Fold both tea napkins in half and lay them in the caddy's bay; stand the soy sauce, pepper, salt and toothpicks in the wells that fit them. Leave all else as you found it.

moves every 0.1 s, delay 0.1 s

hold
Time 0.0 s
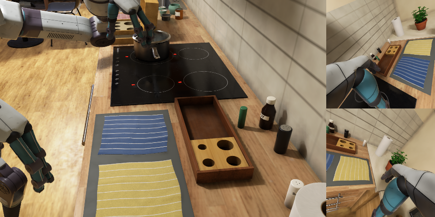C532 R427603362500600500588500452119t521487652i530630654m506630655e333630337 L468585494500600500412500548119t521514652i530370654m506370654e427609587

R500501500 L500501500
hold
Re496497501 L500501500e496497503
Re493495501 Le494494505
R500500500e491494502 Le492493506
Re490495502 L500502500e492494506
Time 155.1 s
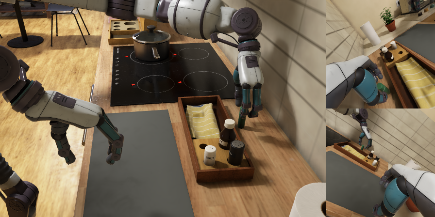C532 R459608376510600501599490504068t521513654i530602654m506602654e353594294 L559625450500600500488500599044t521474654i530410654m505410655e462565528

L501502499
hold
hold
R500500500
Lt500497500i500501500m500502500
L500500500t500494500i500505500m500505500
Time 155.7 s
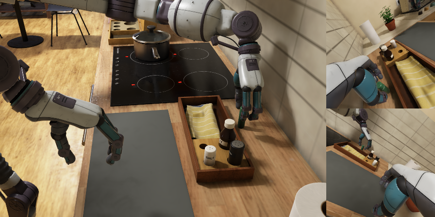C532 R459608376510600501599490504068t521513654i530602654m506602654e353594294 L560626450500600501487499599044t521474654i530410654m505410655e462565528

L500500499m500505500
L500501498t500495500i500505500m500505500
Lt500495500i500505500m500505500
Lt500495500i500505500m500505500
Lt500495500i500505500m500506500
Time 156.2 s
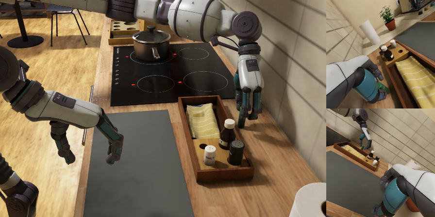C532 R459608376510600501599490504068t521513654i530602654m506602654e353594294 L560627449500600501488499599029t522466654i529417655m505417655e462565527

Lt500495500i500505500m500506500
Lt500495500i500505500m500506500
Lt500495500i500505500m500506500
Lt500495500i500505500m500506500
Lt499500500i500505500m500501500
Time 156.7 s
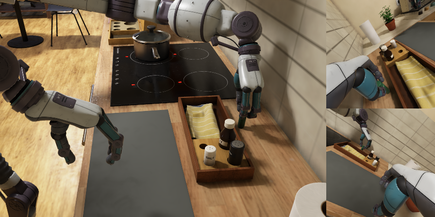C532 R459608376510600501599490504068t521513654i530602654m506602654e353594294 L560627450500600501487499599015t522460654i529424655m505425655e462565527

Lt500496499i500501500m501501499
Lt500491497i500503498m501502498
Lt501488496i500504498m500503498
Lt500491497i500504498
hold
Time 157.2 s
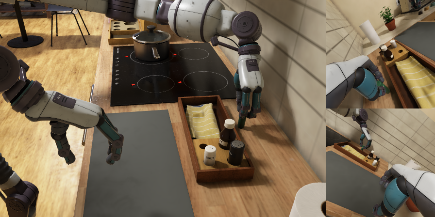C532 R459608376510600501599490504068t521513654i530602655m506602654e353594294 L560627450500600501487499599013t522459653i530425654m506426655e462565527

Lt500493498
hold
hold
L500498500
L500495500
L500492500
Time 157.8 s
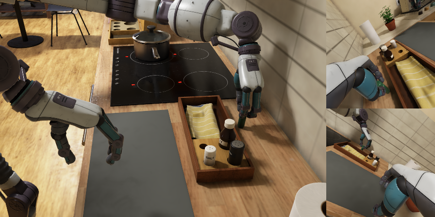C532 R459608376510600501599490504068t521513654i530602654m506602654e353594294 L560626450500600501487499599013t522459653i530425654m505426654e462565527

L499490500
L499488499
L499486499
L498483499
L497482499
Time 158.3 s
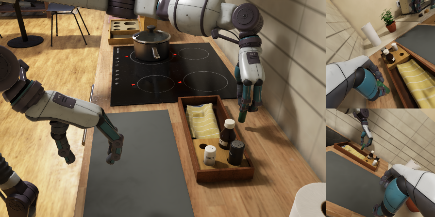C532 R459608376510600501599490504068t521513654i530602654m506602654e353594294 L559620449500600501487499599013t522459653i530425654m505426654e462563529

L494482498499500500500
L490485496e498493512
L485490494499500500500
L480493491
L478499491498500500500
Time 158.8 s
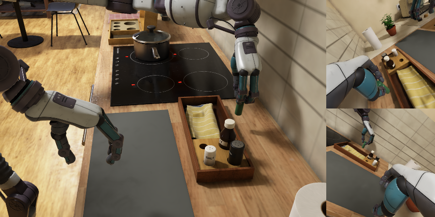C532 R459608376510600501599490504068t521513654i530602654m506602654e353594294 L554613447501600500487500599013t522459653i530425654m505426654e461560534

L478500490
L478500490498500501500t500491498i500505499m501504499
L477500490498501501500
L476501491498500500500t501490497i500506498
L477500490498500500500m500505498e494501515
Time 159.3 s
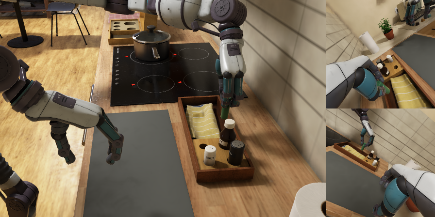C532 R459608376510600501599490504068t521513654i530602654m506602654e353594294 L542613442501600497488503599013t522459653i530426654m506426655e458563542

L477498489498500500500e495500512
L479499489498500500500e495501509
L481500487t500493498i500503499m500503498
L483500484
L486502480499501501500m501503499
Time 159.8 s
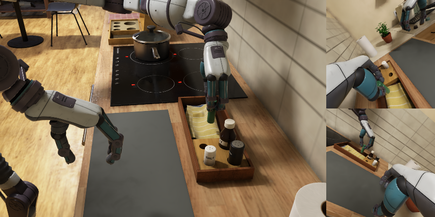C532 R459608376510600501599490504068t521513654i530602654m506602654e353594294 L531612435502600495487506599012t522459653i530426654m505426654e455563547

L490501478
L493502476
L494502476
L495502479
L495503482e504499491
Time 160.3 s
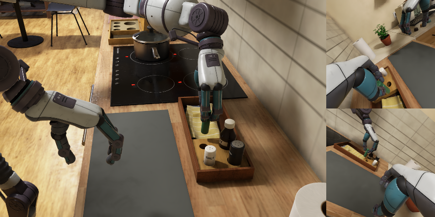C532 R459608376510600501599490504068t521513654i530602654m506602654e353594294 L527613424501600494488506599013t522459653i530426654m506425655e457565542

L497504486
L498505488
L499505491t500492498i499505499m500505498
L500505493
L500505496t501492498
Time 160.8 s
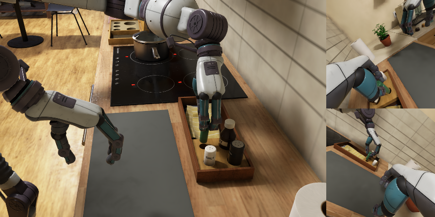C532 R459608376510600501599490504068t521513654i530602655m506602654e353594294 L525615417501600494488506599013t522459653i530426654m506426655e459566537

L500503497t501491498
hold
L500500499
hold
hold
hold
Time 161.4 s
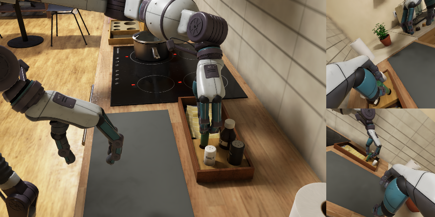C532 R459608376510600501599490504068t521513654i530602655m506602654e353594294 L525617416501600494488506599012t523459653i529426654m506426655e459567536

L499501500
hold
L499502501
L499502501
L499503500
L500503500
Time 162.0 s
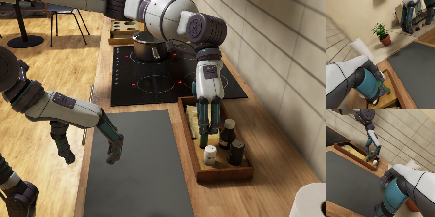C532 R459608376510600501599490504068t521513654i530602654m506602654e353594294 L525618416501600494488506599012t523459653i529426654m506426655e459567537

L500504500
L500504500
L500503500
L500500500t500490497i500506498
hold
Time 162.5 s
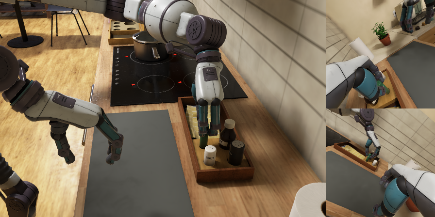C532 R459608376510600501599490504068t521513654i530602655m506602654e353594294 L525619416501600494488506599012t523459653i530426654m506426654e459568536

hold
hold
hold
hold
L501500500t500493498i500504499m500503499
L501499499
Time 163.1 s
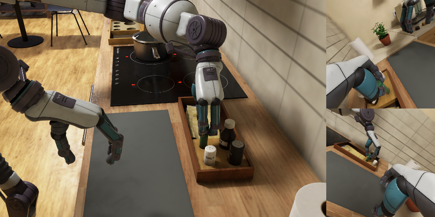C532 R459608376510600501599490504068t521513654i530602655m506602654e353594294 L525619416501600494488506599012t522459653i530426654m506426654e459568536

L501498499
hold
L500500500
hold
L500502500
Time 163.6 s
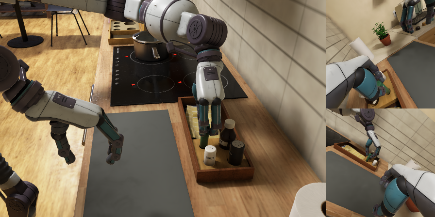C532 R459608376510600501599490504068t521513654i530602655m506602654e353594294 L525618416501600494488506599013t522459653i530426654m506426655e459568536

L500502500
L500503500
L500502499
L500503499
L500505499
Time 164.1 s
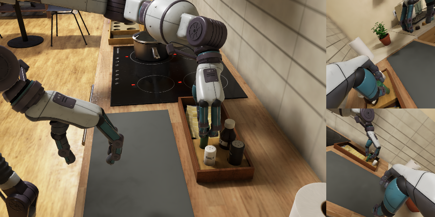C532 R459608376510600501599490504068t521513654i530602655m506602654e353594294 L525619416501600494488506599013t522459653i530426654m506426655e459568536

L500506500
L500506500
L500506500
L500506500
L500505500
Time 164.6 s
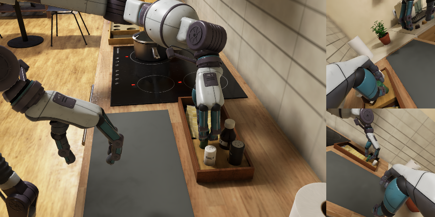C532 R459608376510600501599490504068t521513654i530602655m506602654e353594294 L525622416501600494488506599013t522459653i530426654m506426655e458570535

L500504500
L500504500
L500503500
L500503500
L500503500
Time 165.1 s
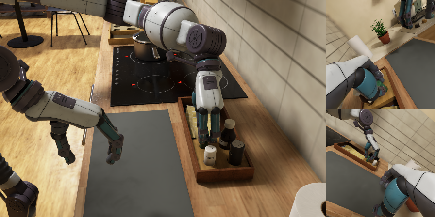C532 R459608376510600501599490504068t521513654i530602654m506602654e353594294 L525624416501600494488506599013t522459653i530426654m506426655e458571535

L499503500
L499503500
L500504500
L500500500t499492498i500505498m501504498
Lt499491498
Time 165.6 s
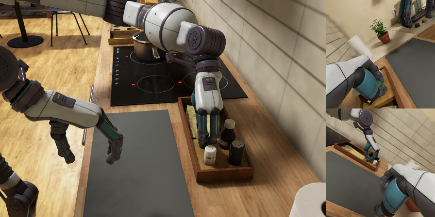C532 R459608376510600501599490504068t521513654i530602654m506602654e353594294 L525625416501600493488507599012t522459653i530426654m506426655e458571535

hold
L501500500t500491498
hold
hold
Lt500493498i499504499m500504499
Lt500497500i500502500m500501500
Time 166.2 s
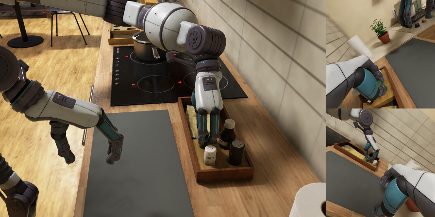C532 R459608376510600501599490504068t521513654i530602655m506602654e353594294 L525625416501600494488506599012t522459653i530426654m506426654e458571535

Lt500501500i500499500m500499500
hold
Lt500501500i500499500
Lt500501500i500499500m500499500
Lt500503500i500497500m500497500
Lt500507500i500493500m500492500
Lt500506500m500494500
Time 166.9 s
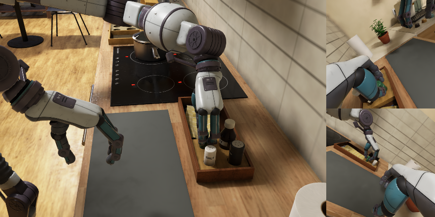C532 R459608376510600501599490504068t521513654i530602654m506602654e353594294 L525625416501600494488506599017t522461654i530424654m506424655e458571535

Lt499503500
Li500499500
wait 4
L500498500
L500495501
L500491500
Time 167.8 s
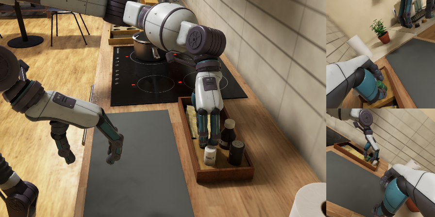C532 R459608376510600501599490504068t521513654i530602655m506602654e353594294 L525625416501600494488506599028t521466654i530418654m506418655e458571535

L500488500
L500486500
L500484500
L499481501500499500500
L498478502
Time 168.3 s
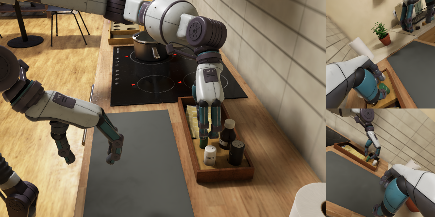C532 R459608376510600501599490504068t521513654i530602654m506602654e353594294 L525618416501600494488506599028t521466654i530418654m506418655e458569536

L493478504500498500500
L488481506501497500500e498488514
L482486509501496501500e496488519
L479489510501496501500
L485494508
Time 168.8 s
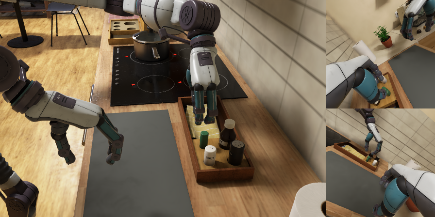C532 R459608376510600501599490504068t521513654i530602655m506602654e353594294 L520608418501600495483506598028t521466654i530418654m506418655e458563542

L494497503500499500500
hold
hold
hold
hold
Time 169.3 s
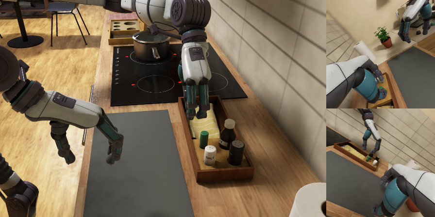C532 R459608376510600501599490504068t521513654i530602655m506602654e353594294 L517607420501600495481505598028t521466654i530418654m506418655e456562546

L490496505500498500500t500502500i499498500m500498500
L481493510501495500500t500506500i499494500m500494500
L476490513501494500500t500509500i500491500m500491500
L475490514501495501500t500511500i500489500m500489500
L476491513501495501500t500511500i500489500m500489500
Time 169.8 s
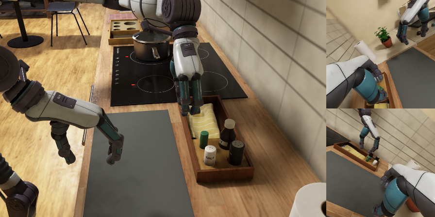C532 R459608376510600501599490504068t521513654i530602654m506602654e353594294 L511604423502600496476504597038t521471654i530412654m506412655e454561551

L477491512501495501500t500512500i500489500m500489500
L477491513501494501500t500512500i500489500m500489500e491490519
L476491513501494501500t500512499i500489500m500489499
L476490513501495501500t500512500i500489500m500489500
L476490513501495501500t500512500i500489500m500489500
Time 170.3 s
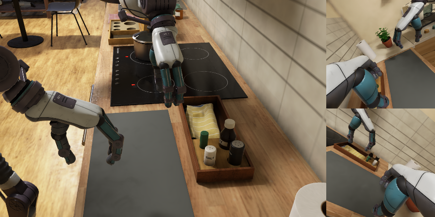C532 R459608376510600501599490504068t521513654i530602655m506602654e353594294 L498599430501600498466503594073t521489654i530395655m506395655e449557562

L478490512501495501500t500512500i500489500m500488500
L480491511501496500500t500511500i500489500m500488500
L482493509501496501500t501511499i500489500m500489500
L485495508501497501500t501510498i500494500m500489500
L488496506501497501500i500494499
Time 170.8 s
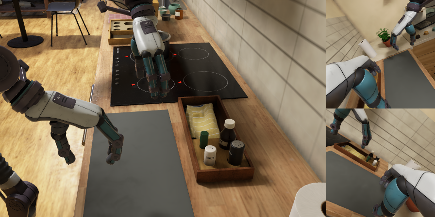C532 R459608376510600501599490504068t521513654i530602655m506602654e353594294 L487595436501600499458501591110t521507653i530377655m506377655e444554569

L491496505
L493496503501499500500
L496498502501499500500
hold
L499500500
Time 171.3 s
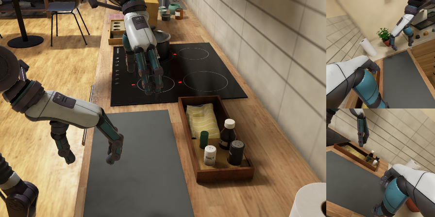C532 R459608376510600501599490504068t521513654i530602654m506602654e353594294 L482593439501600500455500589119t522514652i530370654m506370655e443553572

hold
hold
hold
hold
hold
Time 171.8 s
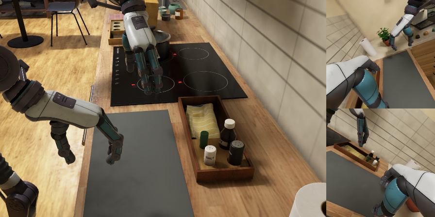C532 R459608376510600501599490504068t521513654i530602654m506602654e353594294 L482593439500600501454500589119t522514652i530370654m506370655e443553572

hold
hold
hold
hold
hold
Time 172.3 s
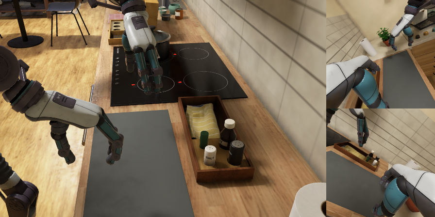C532 R459608376510600501599490504068t521513654i530602654m506602654e353594294 L482593439500600501454500589119t522514652i530370654m506370655e443553572

done
